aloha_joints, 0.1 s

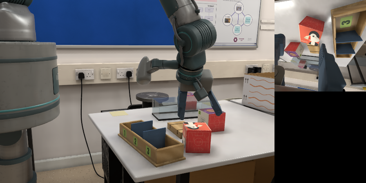R joints 41 64 85 36 47 -140, 530 -296 112, 16 43 -89, -94 34 0, 90. Torso joints 309. Camera 184 -911 318, 30 93 -20, 95 -31 0
[0.718, 1.119, 1.486, 0.624, 0.818, -2.437, 1.00, 0.309]

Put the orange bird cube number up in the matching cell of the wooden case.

[0.641, 1.060, 1.563, 0.464, 0.659, -2.259, 1.00, 0.309]
